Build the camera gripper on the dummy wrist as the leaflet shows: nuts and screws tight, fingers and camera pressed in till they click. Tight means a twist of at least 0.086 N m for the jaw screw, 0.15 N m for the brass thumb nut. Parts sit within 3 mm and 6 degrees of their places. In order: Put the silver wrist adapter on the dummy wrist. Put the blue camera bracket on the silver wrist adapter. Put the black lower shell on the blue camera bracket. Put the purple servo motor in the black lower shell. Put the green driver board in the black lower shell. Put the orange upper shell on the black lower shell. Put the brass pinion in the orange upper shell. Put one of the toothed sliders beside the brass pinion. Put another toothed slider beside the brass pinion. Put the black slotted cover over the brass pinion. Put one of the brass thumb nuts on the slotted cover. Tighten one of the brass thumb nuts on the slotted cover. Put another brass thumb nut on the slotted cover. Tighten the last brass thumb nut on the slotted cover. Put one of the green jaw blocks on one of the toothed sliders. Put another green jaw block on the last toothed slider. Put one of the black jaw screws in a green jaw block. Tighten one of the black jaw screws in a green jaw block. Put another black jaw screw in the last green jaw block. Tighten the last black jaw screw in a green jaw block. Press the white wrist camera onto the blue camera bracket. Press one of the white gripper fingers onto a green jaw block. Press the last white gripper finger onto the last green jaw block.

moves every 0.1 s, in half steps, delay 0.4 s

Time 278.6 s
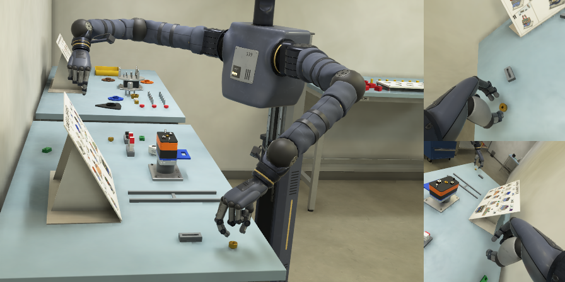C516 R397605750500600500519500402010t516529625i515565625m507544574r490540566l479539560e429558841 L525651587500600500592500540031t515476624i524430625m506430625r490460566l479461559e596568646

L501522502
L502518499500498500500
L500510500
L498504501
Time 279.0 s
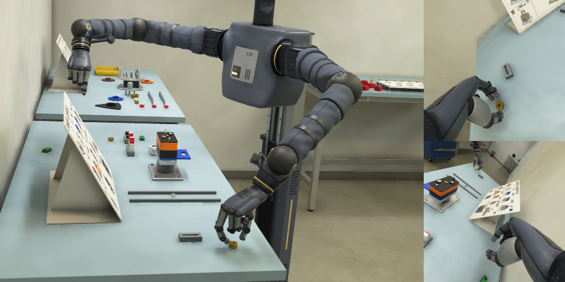C516 R397605750500600500519500402010t516529625i515565625m507544574r490540566l479539560e429558841 L525657587500600500592500540031t515476624i524430625m506430625r490460566l479461559e594569646

hold
hold
Lt500495500i500504500m500504500
Li500505500m500505500
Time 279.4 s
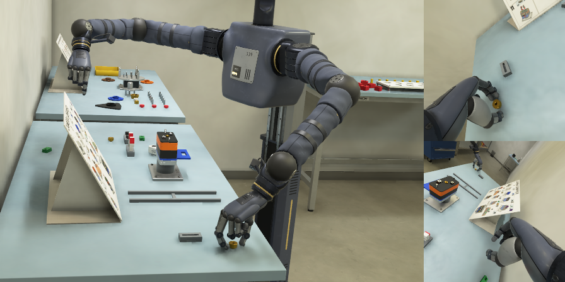C516 R397605750500600500519500402010t516529625i515565625m507544574r490540566l479539560e429558841 L525660587500600500591500541031t515476624i524430625m506430625r490460566l479461559e593571646

Lt500495500i500505500
Lt500495500i500505500m500505500
Lt500496500i500505500m500505500
Lt500496500i500505500m500505500
Lt500500499i500506500m501500500
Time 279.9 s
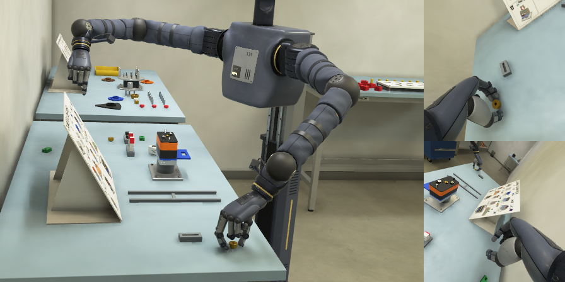C516 R397605750500600500519500402010t516529625i515565625m507544574r490540566l479539560e429558841 L525660587500600500591500541025t515473625i524433625m506433625r490460566l479461559e593572646

Lt500496499i499502499m500501499
Lt500491497i499502498m500503498r500500499l500500499
Lt501487497i499502498m500505498r500500497l501500497
Lt501491498m500504499
